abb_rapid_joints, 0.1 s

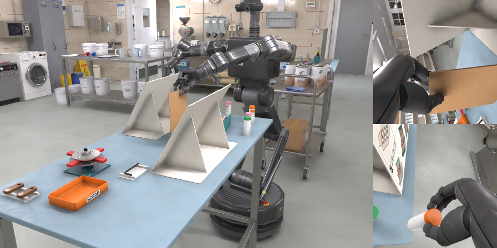R joints 50 79 -38 134 -120 85 -120, 388 -327 1042, 0 0 -100, 98 -18 0, 23, tips 15 28 124, 24 65 125, 6 66 126, -10 43 56, -22 42 51. L joints 102 11 -127 38 -11 21 68, 785 92 1085, 79 7 -61, -15 98 -8, 0, tips 15 -40 124, 25 -51 126, 6 -52 125, -10 -42 56, -22 -41 51. Torso joints 329. Base. Camera 1825 1023 1380, -72 -62 -30, -65 76 -1
T_ROB_R: MoveAbsJ [49.6,78.5,-38.4,133.9,-120.4,84.6,-119.9], vmax, fine, tool0;
T_ROB_R: g_MoveTo 22.9;
T_ROB_R: Set_thumb [15.4,27.6,124.2];
T_ROB_R: Set_index [24.2,64.5,125.2];
T_ROB_R: Set_middle [6.3,66.5,125.5];
T_ROB_R: Set_ring [-9.8,43.0,55.6];
T_ROB_R: Set_little [-21.9,42.0,51.0];
T_ROB_L: MoveAbsJ [101.7,11.1,-126.5,37.9,-10.7,21.3,68.2], vmax, fine, tool0;
T_ROB_L: g_MoveTo 0.0;
T_ROB_L: Set_thumb [15.1,-39.7,124.2];
T_ROB_L: Set_index [24.9,-50.8,125.9];
T_ROB_L: Set_middle [5.6,-52.4,125.1];
T_ROB_L: Set_ring [-10.3,-42.2,55.9];
T_ROB_L: Set_little [-21.7,-41.4,50.8];
Set_torso [328.8];
Set_base [0.0,0.0,0.0];

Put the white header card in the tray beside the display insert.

T_ROB_R: g_MoveTo 8.1;
T_ROB_R: Set_thumb [16.1,44.5,119.2];
T_ROB_R: Set_index [23.1,58.3,123.5];
T_ROB_R: Set_middle [5.9,56.4,122.0];
T_ROB_R: Set_ring [-9.9,42.4,56.1];
T_ROB_R: Set_little [-21.5,42.0,51.0];
T_ROB_L: MoveAbsJ [103.1,12.2,-127.5,41.7,-10.9,19.3,69.2], vmax, fine, tool0;
T_ROB_L: Set_thumb [19.1,-62.7,114.2];
T_ROB_L: Set_index [19.9,-37.8,119.9];
T_ROB_L: Set_middle [5.1,-42.9,120.2];
T_ROB_L: Set_ring [-10.3,-43.2,55.9];
T_ROB_L: Set_little [-21.1,-40.9,51.7];
Set_base [0.0,-0.2,0.0];
